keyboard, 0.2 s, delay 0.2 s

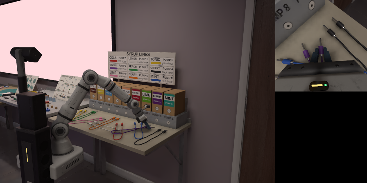R 81 615 1672, 52 85 11, 20 1 -98, 17. Base. Camera 639, 0 20 98, 100 0 0

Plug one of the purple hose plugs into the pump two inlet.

> a21 r62 i1 q2 l3 x17
